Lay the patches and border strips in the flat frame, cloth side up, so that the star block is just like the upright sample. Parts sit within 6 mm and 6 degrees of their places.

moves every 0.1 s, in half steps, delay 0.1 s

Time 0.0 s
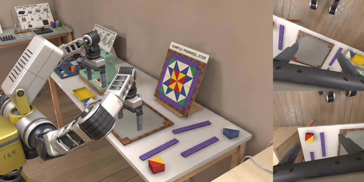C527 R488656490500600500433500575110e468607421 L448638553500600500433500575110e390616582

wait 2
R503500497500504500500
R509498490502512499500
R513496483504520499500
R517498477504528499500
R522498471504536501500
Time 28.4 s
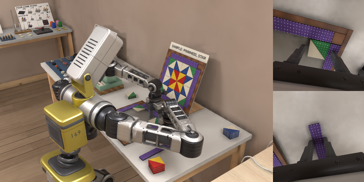C527 R533714527500600500557500418029e545658456 L519711576501600500554500416074e458644613

R490442508502494499500 L495466510500496500500
R471442519500484500500 L488466527500486500500
R450456532498472501500 L480476547500478500500
R428472548500460500500e523486577 L468488573500466500500
R408486559500450500500e522486605 L458496593500456500500
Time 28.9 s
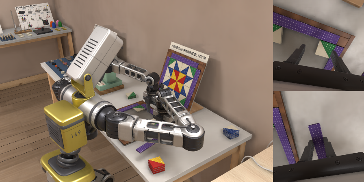C527 R523701535500600501573500432029e548654467 L515704586501600501568500426074e451639620

R395496568500442500500 L451500608501448502500
R388500573502438499500 L447500616501444502500
R386500574503438501500 L446500618500442500500
R386500574501436502500 L448500618500442500500
R386506574503436501500 L448504618498444501500
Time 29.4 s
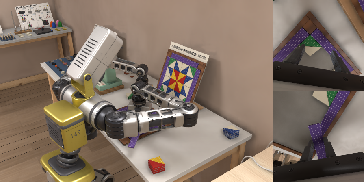C527 R495701552501600501598499478029e548653499 L502704615501600501594500466074e435639632

R386510574503438501500 L447506620498444501500
R386514574503438501500 L448508618501444502500
R392518572503440501500 L451508610501446502500
R407520562503448501500 L458508593500456500500e465502508
R424518550501458502500 L466508573502464499500
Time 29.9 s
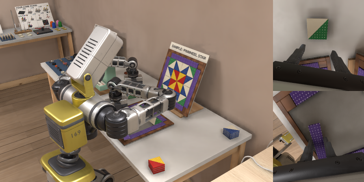C527 R462705573500600502592499540029e526655539 L487706649500600499598500521074e416641639

R449512535501470502500 L477504550502476499500
R469506521503482501500 L487504530501486502500
R487504511 L495502515501494502500
hold
R503500501500500500500
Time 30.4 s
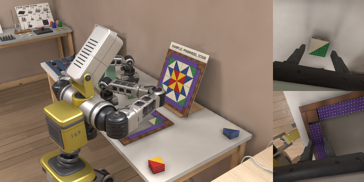C527 R454707579499600503584500554029e519656544 L483707656500600500594501534074e414642639

hold
R500500500 L500502500
R499506503 L502516499
R498514505 L502530499
R498516505 L502524499
R498512501 L500508500500500500475
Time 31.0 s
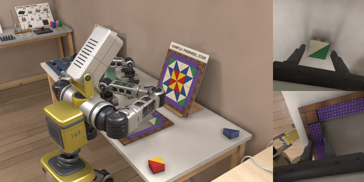C527 R454709579499600503584500554029e519657545 L484711656499600500594501534074e415644639

R501508497 L500500500
R502506495498500501500
R501508496496500499500
R499510498495502498500 L499500498499500498493
R497508499497502497500 L499500498499500498504
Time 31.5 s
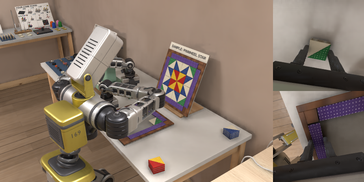C527 R454711579499600501584500554029e519658545 L484711656500600500594500534055e415644639

R496504499499500498514 L500500500
R498500501500500500509
R500500500500500500500
hold
hold
hold
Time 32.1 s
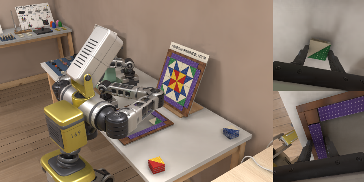C527 R453712579500600500585500553038e517658545 L484711656500600500594500534055e414644639

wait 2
R504468499 L499476496500504500500
R509436495500500500504 L497452491500510500500
R520428485 L492452477500526500500
R538436474500500500505 L487470462500548500500
R558442461 L481486445501570502500
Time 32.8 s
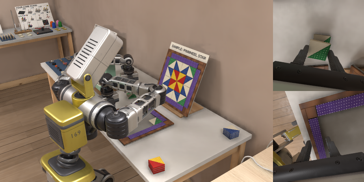C527 R457699576500600500585500553047e520653544 L482703653500600500598500519055e412641639

R573448449500500500505e565464437 L478494429501586502500
R589456439e573466417 L475498422500596500500
R599462432498500501504e574460396 L472500421498600501500
R604472428e572468378 L472502421498600501500
R606480427499500498505 L472500421498600501500
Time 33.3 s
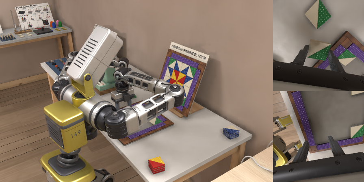C527 R483686558500600501585500553056e541642517 L475702630500600501571500430055e403640640

R606492427 L474502420498600501500e489494500
R606500427498500501504 L472506421498600501500
R606506427 L472508419500600500500
R604508428497500499505 L472512419501600502500
R599510432 L474516420499600503500
